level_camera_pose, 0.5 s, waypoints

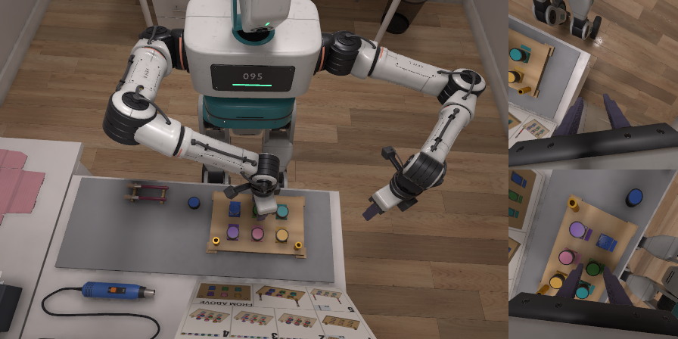R 55 917 316, 0 100 -1, -22 0 97, 49. L 380 859 294, 0 100 0, 86 0 51, 49. Base. Camera 989, 4 90 43, 100 -5 0
R514729329500600499478500597049 L595715324500600500586500551049 B500500500

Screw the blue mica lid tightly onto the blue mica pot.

R502727331500600500422500563052
